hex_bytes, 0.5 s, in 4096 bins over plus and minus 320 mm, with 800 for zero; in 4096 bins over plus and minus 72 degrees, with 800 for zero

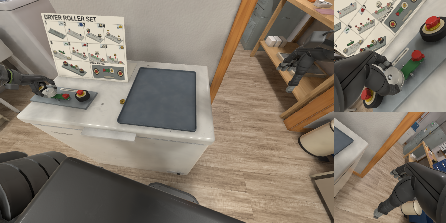R 337 228 288, 0 100 0, 30 0 95, 81, tips 13 -10 103, 18 89 104, 3 89 105, -11 90 102, -24 88 86. L -556 420 424, 0 100 0, -33 0 -94, 34, tips 13 -14 105, 20 -60 105, 5 -61 106, -9 -36 47, -18 -35 42. Base. Camera 1320, 0 81 59, 100 0 0

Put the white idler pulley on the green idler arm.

8008008008008008000008008008008008008008008008008008008008008008008007FE826800800800C3080180E8038017F48038037F3804800800800800800800800800800
